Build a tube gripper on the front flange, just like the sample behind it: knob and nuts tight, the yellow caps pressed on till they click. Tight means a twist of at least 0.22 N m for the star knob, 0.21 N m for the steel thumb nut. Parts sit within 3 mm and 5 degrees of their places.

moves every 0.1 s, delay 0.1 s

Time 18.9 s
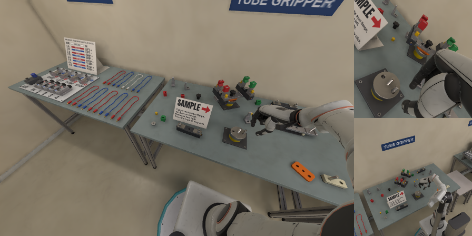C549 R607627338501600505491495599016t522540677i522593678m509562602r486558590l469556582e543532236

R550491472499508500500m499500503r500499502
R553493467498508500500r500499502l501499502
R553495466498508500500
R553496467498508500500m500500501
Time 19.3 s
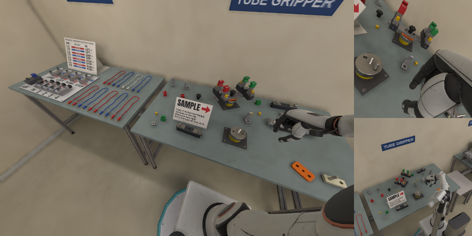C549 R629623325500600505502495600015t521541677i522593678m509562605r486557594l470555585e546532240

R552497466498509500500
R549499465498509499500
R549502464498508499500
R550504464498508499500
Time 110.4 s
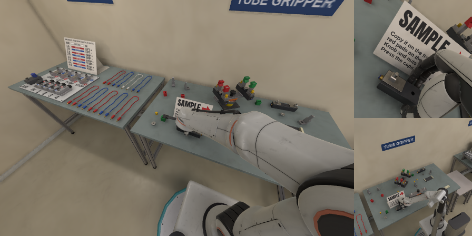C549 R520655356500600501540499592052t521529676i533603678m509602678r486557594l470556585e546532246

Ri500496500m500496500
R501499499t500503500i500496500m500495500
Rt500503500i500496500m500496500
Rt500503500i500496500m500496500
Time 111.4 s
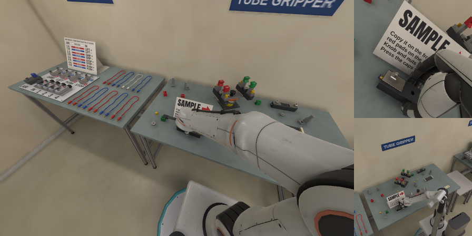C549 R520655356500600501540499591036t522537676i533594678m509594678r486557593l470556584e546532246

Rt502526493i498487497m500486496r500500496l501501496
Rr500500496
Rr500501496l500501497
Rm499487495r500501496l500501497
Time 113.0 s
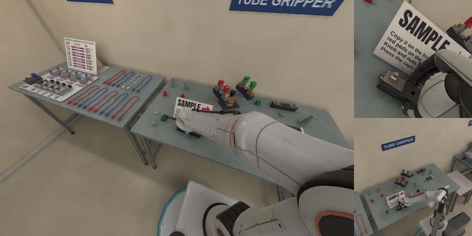C549 R520655356500600501540499592034t522538676i533593678m509593678r486560580l469560572e546532246

R503488499
R505478501500502500500
R509469502500504500500
R519462503500507500500
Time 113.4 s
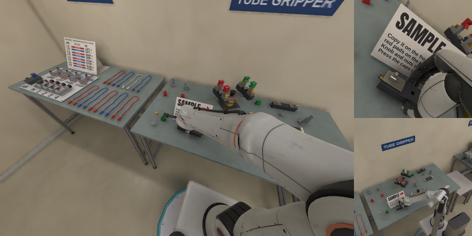C549 R521651356500600501542499591034t522538676i533593678m509593678r486560580l469560572e547532244

R529460503500511500500
R537461504500516500500
R543463504500520500500
R546465501499521500500
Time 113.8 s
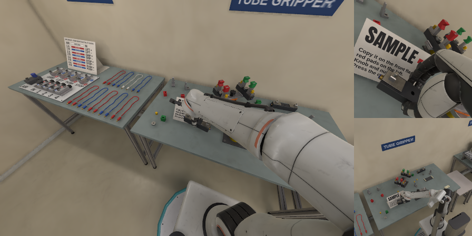C549 R533634358499600501556499583034t522538676i533593678m509593678r486560580l469560572e550532237

R549466497499522499500
R553468494500524499500
R554472493500524499500
R555475491500524498500
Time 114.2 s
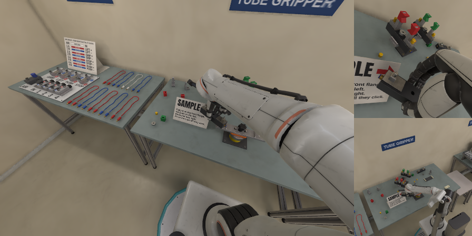C549 R554620357498600501581501559034t522538676i533593678m509593678r486560580l469560572e550532234

R556477489499525498500
R556480485499526499500
R555483483499526499500
R555487480499525498500
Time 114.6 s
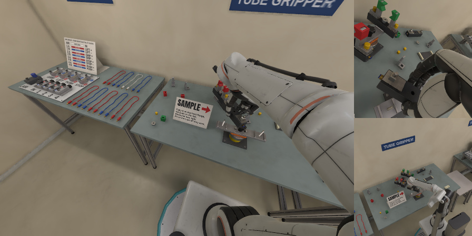C549 R575612353498600501595501530034t522538676i533593678m509593678r486560580l469560572e548532236

R554491478499525498500
R551497477499524498500
R546503478499522498500
R538510479499518498500t501526492i499487496r500501499
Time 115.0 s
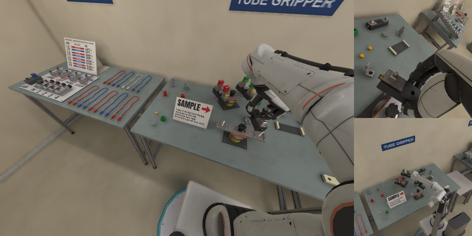C549 R600608343498600502599502488034t522538676i533593678m509593678r486560580l469560572e548532241

R529515482499514498500
R519518487500509498500
R511519493500505498500
R504513498
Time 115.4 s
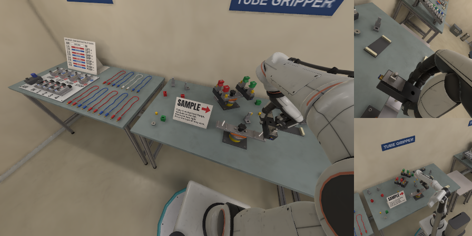C549 R613615336499600502594501467034t521538676i533593678m509593678r486561579l469560572e549532245

R501508500499501499500
hold
R500499500
hold
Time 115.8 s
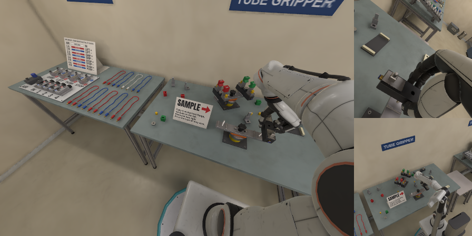C549 R615620336501600501594500465034t521538676i533593678m509593678r486561579l469560572e550532247

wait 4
R499498499
hold
hold
hold
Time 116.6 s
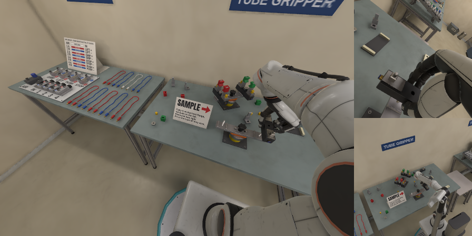C549 R614619336501600501594500465034t521538676i533593678m509593678r486561579l469560572e550532247

R500499499
R499500499501499499500
R498501499
R498502499501500499500
R500503499
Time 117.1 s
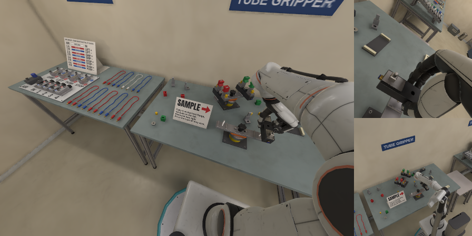C549 R614620336502600502594499466034t521538676i533593678m509593678r486561579l469560572e550532246

R500503499
R500503499
R500503499
R500504499t502525493i498487496m500486495
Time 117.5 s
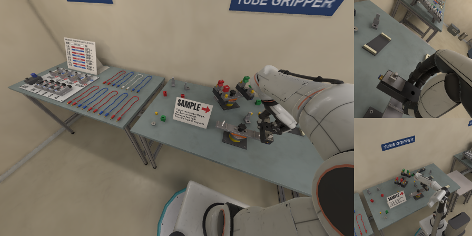C549 R614622336503600503594499466031t521539676i533592678m509592678r486561579l469560572e550532246

R499504500
R499504500
R499504499
R499504500
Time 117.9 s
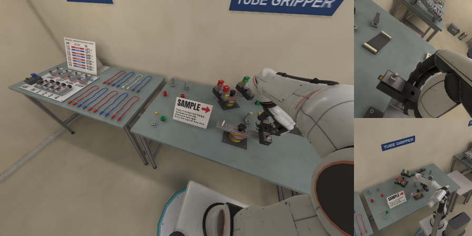C549 R614625336502600502594498465033t521538676i533593678m509593678r486561579l469560572e550532247

R500503500
R500503500
R499503500
R499503500
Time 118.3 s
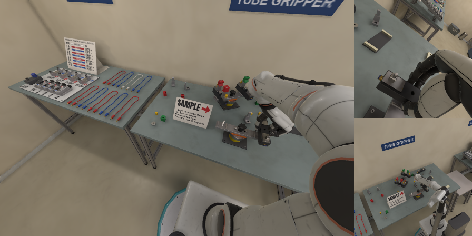C549 R614628336502600502594499465034t521538676i533593678m509593678r486561579l469560572e550532248

R499504500
R499504500
R499504500
R499504500
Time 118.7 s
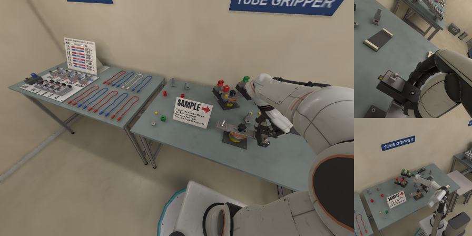C549 R614630336502600502594499465034t521538676i533593678m509593678r486561579l469560572e551532249

R499504499
R499504499
R499504500
R499504500
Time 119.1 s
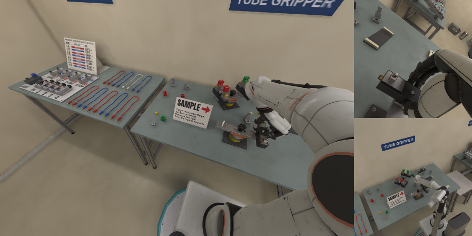C549 R614633336502600503594499465034t521538676i533593678m509593678r486561579l469560572e551532249

R499505499t504527492
R500498499
R500495500
hold
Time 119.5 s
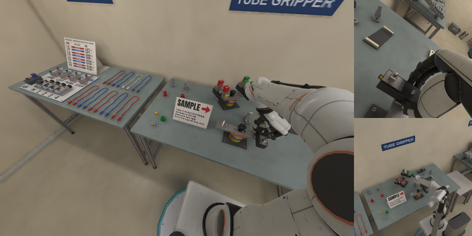C549 R614633336502600502594499465034t522538676i533593678m509593678r486561579l469560572e551532250

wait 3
R499499500t501515496i499492498m499492497
R499498500t500501500i500499500m500499500
Rt500499500i500501500m500501500
R500496500t500499500i500501500m500501500
Rt500498500i500501500m500501500
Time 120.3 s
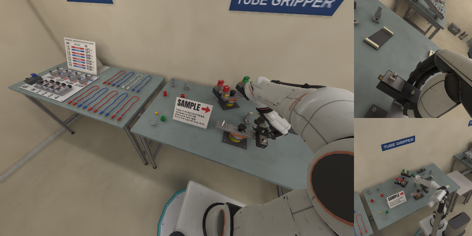C549 R614633336503600502594498465037t522536677i533595678m509595679r486561579l469560572e551532250

R500497499t500497500i500502500m500502500
R500493499t500493500i500508500m500509499r500499502l500499502
R500488499t500491500i500511500m500512499r500497509l501497507
R500481499m500509499r500498506l500498505
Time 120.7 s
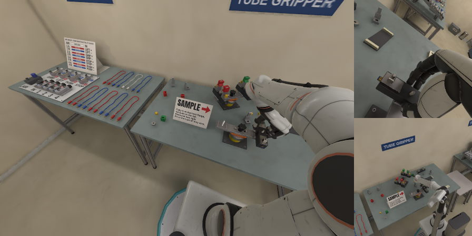C549 R614631336502600503594499465045t522532677i533599678m509599679r486561579l469559573e551532249

R502475500m500503500r500498509l501498507
R506470504500498500500r500499507l501499506
R512470508500495500500r500499506l501498504
R522476514499492500500r500500503l500500502
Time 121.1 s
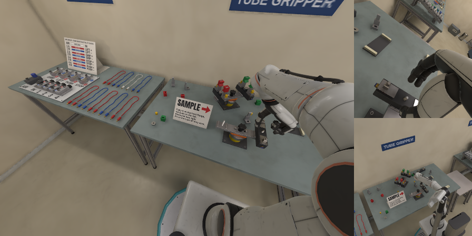C549 R615620337503600503594499467060t522526677i533607678m509607678r486557591l470556582e550532247

R531484519499489500500l500500501
R540493526500487501500
R547499531501485500500
R550504533501483499500
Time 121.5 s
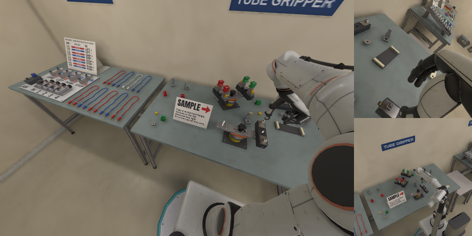C549 R628613346501600502598500482060t522526677i533607678m509607678r486557593l470555584e554533253

R549508533501483499500
R546511533501484499500
R545514533502484498500
R545517533502483498500
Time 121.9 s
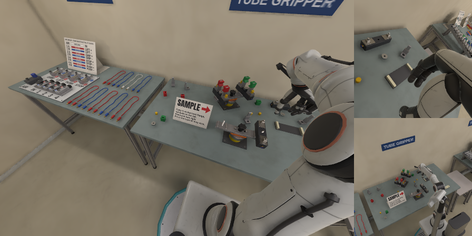C549 R649616360499600500600501507060t522526677i533607678m509607678r486557593l470555584e564537266

R543518532502484498500
R544521532502484498500
R545523531502485499500
R542523527502487499500
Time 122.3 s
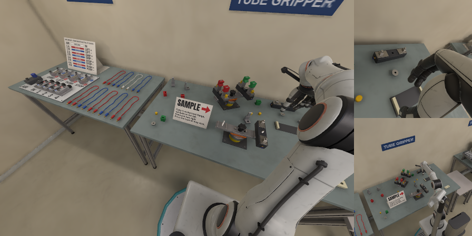C549 R669624375499600499594501533060t522525677i533607678m509607678r486557593l470555584e578546279

R537522523503488498500
R530522519503490498500
R524523515502492499500
R516523511502495499500
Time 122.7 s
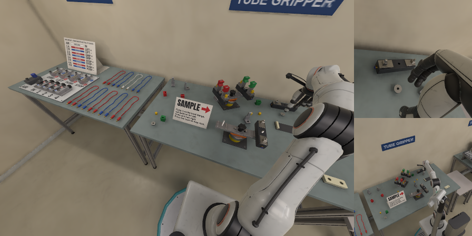C550 R684633385499600499588501548060t522526677i533607678m509607678r486557593l470555584e591560289

R508521507502498499500
R503514503
R501509500
R499504499501500499500
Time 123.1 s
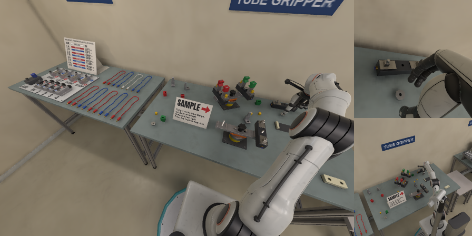C550 R690643389499600500584501554060t522526677i533607678m509607678r486557593l470555584e596567292

hold
hold
hold
hold
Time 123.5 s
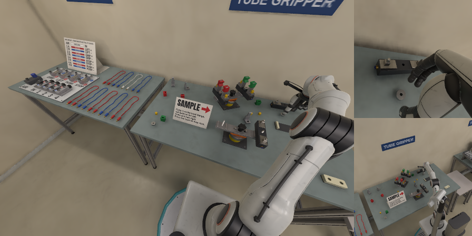C550 R690645389500600501584500554060t522525677i533607678m509607678r486557593l470555584e596566292

hold
Rt500499500i500502500m500499499
Rt499490502i498512502m499485493
Rt499477502i494522502m498468472
Rt500467499i493531499m499460446
Rt501475498i492526496m501474440
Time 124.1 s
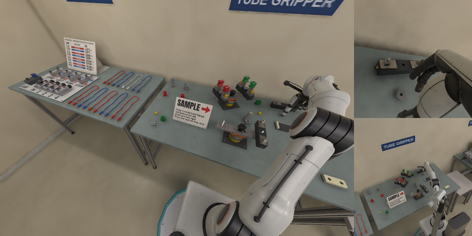C550 R690645389500600501584500554070t521514679i531621680m508588666r486557593l470555584e596566292

Rt501482497i494516496m502489467
Rt500492498m501499486
Rm500500495
hold
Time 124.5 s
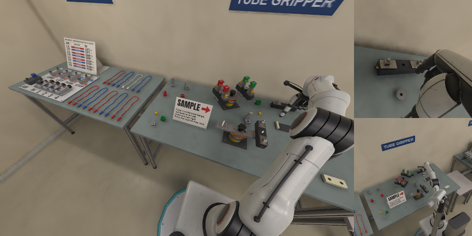C550 R690645389500600501584500554098t522485675i522648676m509562608r486557593l470555584e596566292

hold
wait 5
R501502502t500510502i499489502
R502507505t500515502i499484502
R501513506t500515501i500484501
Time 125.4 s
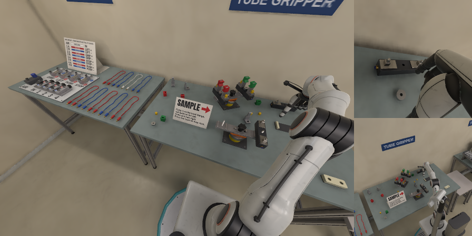C549 R691645390500600501584499554095t522487676i522645677m509562606r486557593l470555584e596567293

R500516505t500510500i500489500
R500518503t500510500i500489500
R500515501t500511500i500488500
R499510500t500510500i500489500
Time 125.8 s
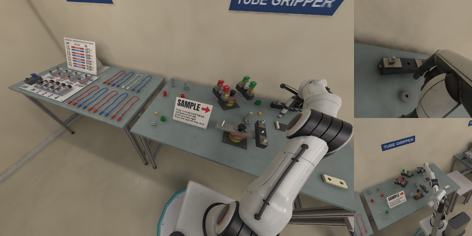C550 R691653392500600500584500554067t522505677i521625678m509562606r486557593l470555584e598571295

R498506500t500509500i500489500
Rt500509500i500488500
Rt500509500i500489500
R500498499t500509500i500494500
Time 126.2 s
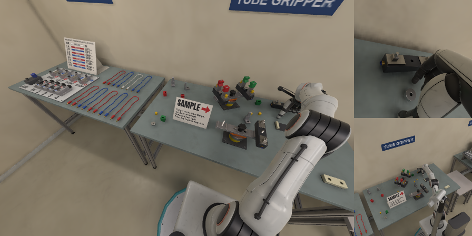C550 R691656392500600500584500554047t522517677i521609678m509562606r486557593l470555584e598571295

Rt500509500i500497500
Rt500505499i501492499m500500499r500500499l501500499
Rt500501500i500497500m500501500r500500501l501500500
R501499499t499504500i499495500r500500501
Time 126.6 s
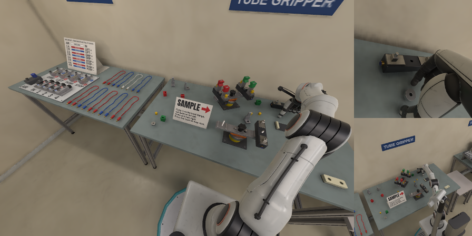C550 R691656392500600501584500554032t522528677i522602678m509561605r486557593l470555584e598571295

Ri499496500m500500501l500500501
R501499499t500506500i500495500
R500498499t500505500i500495500
Rt500505500i500495500
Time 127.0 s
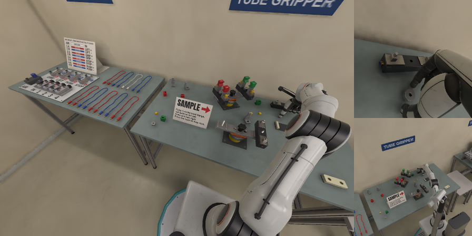C550 R692656392500600501584500554025t521532677i522596678m509562606r486557594l470555585e598572295

Rt500505500i500495500
Rt500505500i500494500
Rt500505500i500495500
Rt500506500i500494500
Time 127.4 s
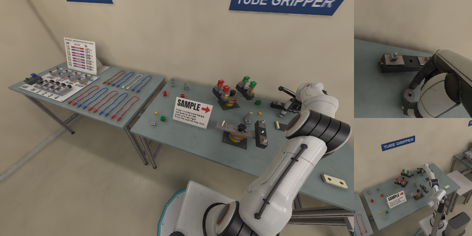C550 R692656392500600501584500554017t521538677i522591678m509562606r486557594l470555585e598572295

Rt500501500i500494500
Rt501505498i501495498m500500499r500500499l500500499
Rt501511497i502490496m500500496r500500496l500500496
Rt501516495i502487495m500499495l501501496
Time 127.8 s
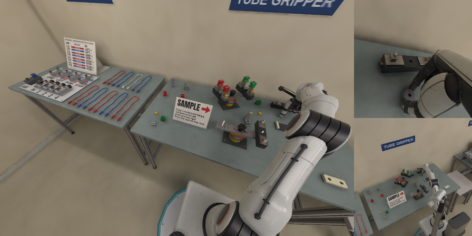C550 R692656392500600501584500554013t521540677i522586679m509562605r486557594l470555585e598572295

Rt501515496m500500495r500500496l501501496
Rm500500495r500500496l501501496
Rm500500496r500500496
Rm500500496r500501496l500501497
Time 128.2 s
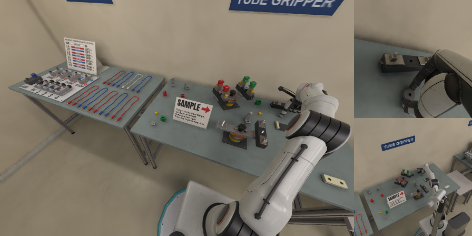C550 R692656392500600501584500554011t521541676i522586678m509562599r486557588l470557579e598572295

R499498499m500500496r499501496l500501497
Rm500500496r499501496l500501497
Rm500500496r500501496l500501497
Rm500500496r500501497
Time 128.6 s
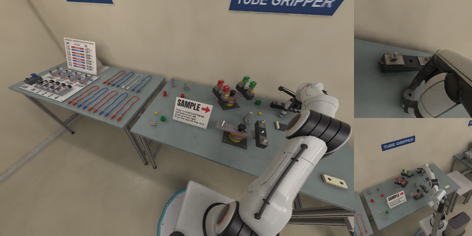C550 R691656392500600501584500554011t521541676i522586678m509562594r486558583l470558575e598572295

Rm500501497r500502498l500501498
R499496499
R499491499m500502498r499502499
R496485497500498500500
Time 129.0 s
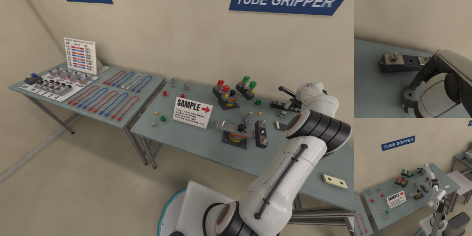C550 R691656392500600501584500554012t521541676i522586678m509563590r486560580l469559573e598571295

R491479493500495500500
R485474489500490500500
R478471484500485500500
R471472480500481500500
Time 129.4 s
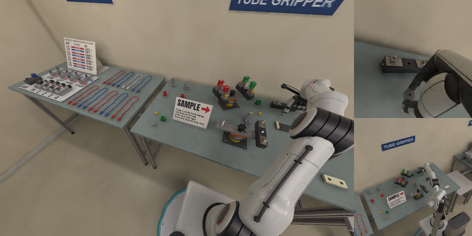C550 R688647389501600501579499561013t521541676i522586678m509564589r485561580l469559572e595565291

R467474476500478501500
R465476473500477502500
R466477473500476502500
R465478474500475502500
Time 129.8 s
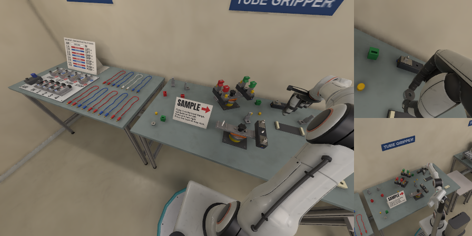C550 R675636380502600501556498583013t521541676i522586678m509564589r485561580l469559572e587550279

R463477474499474502500
R460477473499472502500
R457478471499471502500
R456479469499471503500
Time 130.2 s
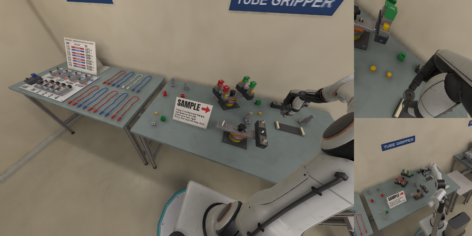C549 R659627368502600501520499598013t522541676i522586678m509564589r485561580l469559572e580542268

R456480468499471503500
R458483468499471503500
R459486468498470503500
R459488469498471503500
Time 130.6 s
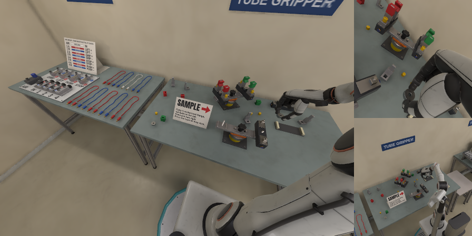C549 R640618355502600502476498597013t521541676i522586678m509564589r485561580l469559572e572537260

R459491470498473503500
R462494473498475503500
R468498478497479503500
R476504483497484502500
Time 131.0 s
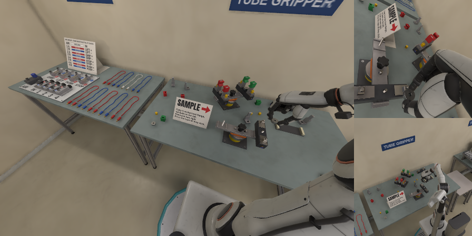C549 R623614342501600503439499579013t522541676i522586678m509564589r485561580l469559572e566535255

R484510487498488502500
R490513491498492502500
R495512496
R497508499
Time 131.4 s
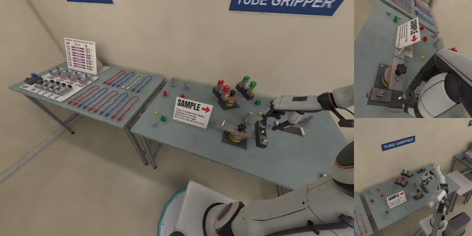C549 R616618337501600501425500566013t521541676i522586678m509564589r485561580l469559572e564534254

hold
R499500499500500501500
R500499499
hold
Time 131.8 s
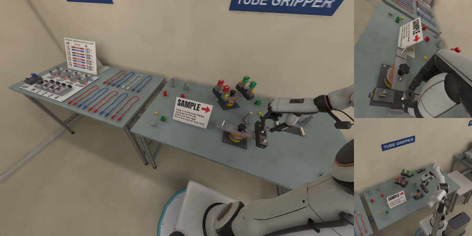C549 R615620336499600500425499566013t521541676i522586678m509564589r485561580l469559572e565534254

R499500500
R499503502
R499505502499500500500
R499505502
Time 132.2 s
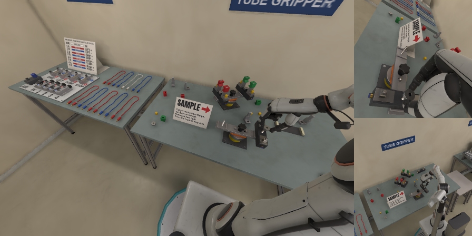C549 R615621337499600500425499566013t521541676i522586678m509564589r485561580l469559572e565535255

R499504501
R500504499
R500504498
R499504498
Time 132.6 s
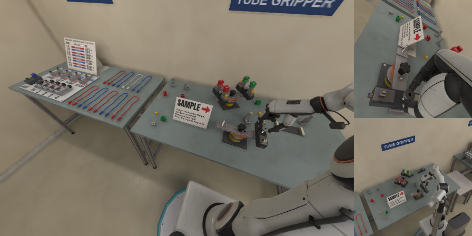C549 R614623337499600499425500566013t521541676i522586678m509564589r485561580l469559572e566535256

R499504499
R500505499
R500505499
R500499499
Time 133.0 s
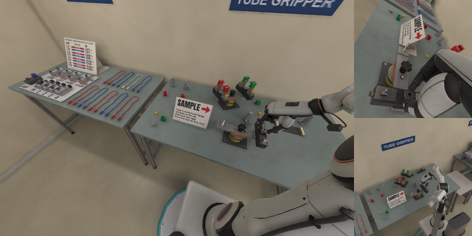C549 R615625337499600499425500566010t521543676i522584677m509564588r485561580l469559572e566535256

Rt501513497
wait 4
R499499500t501513497i502489497
Rt501506499i501495499
Rt500500499i500501500
R499500500t500499500
Rt500499500i499502500
